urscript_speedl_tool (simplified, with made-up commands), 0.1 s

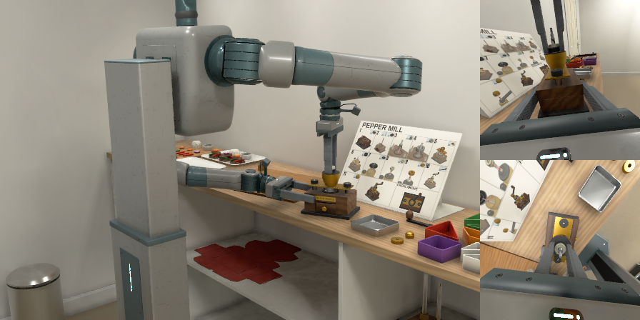R 287 453 1840, 0 100 0, -47 0 -88, 29. L 244 550 1862, 87 9 -48, -48 0 -88, 100. Base. Camera 607, -1 22 98, 100 3 0

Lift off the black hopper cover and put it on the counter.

right: speedl(in_tool([0.001, -0.001, -0.010, 0.00, 0.00, 0.00]), a=5)
right: rq_move(231)
left: speedl(in_tool([0.000, 0.000, 0.000, 0.00, 0.00, 0.00]), a=5)
left: rq_move(76)
set_base([0.000, 0.000, 0.00])
